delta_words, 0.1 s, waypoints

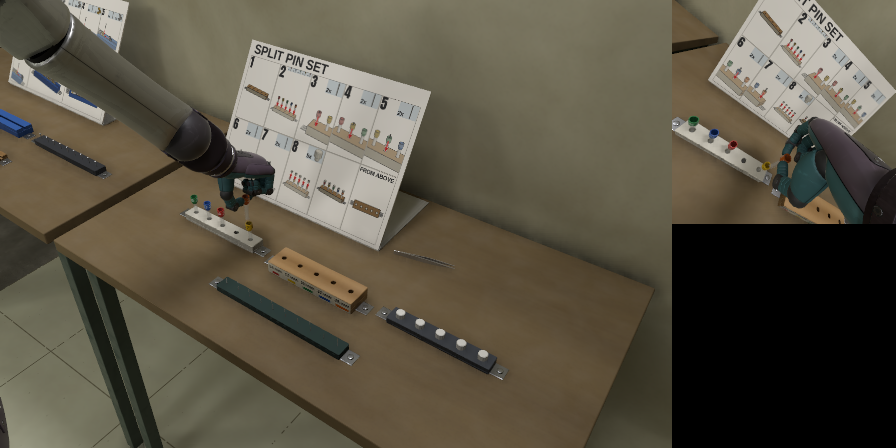R -156 626 873, 3 100 4, 59 -5 81, 2, tips 18 34 106, 18 57 108, 7 44 66, -9 41 59, -21 40 53. Base. Camera 725, 0 61 79, 100 0 0

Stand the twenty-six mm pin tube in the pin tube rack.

R right 92 near 73 cw 1 close 2t500501499i501497498m500500501r500500500l501500500 B500500500
